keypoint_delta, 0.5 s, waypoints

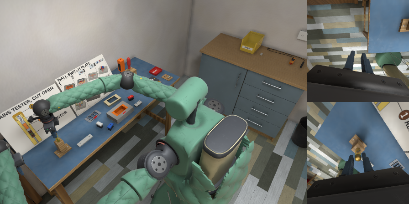R -566 995 789, 0 100 0, -35 0 94, 25. L -670 1004 544, 0 100 0, 81 0 58, 20. Camera 1987, 0 69 73, 100 0 0

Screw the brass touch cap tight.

R500500500497500511505500489 L500500500
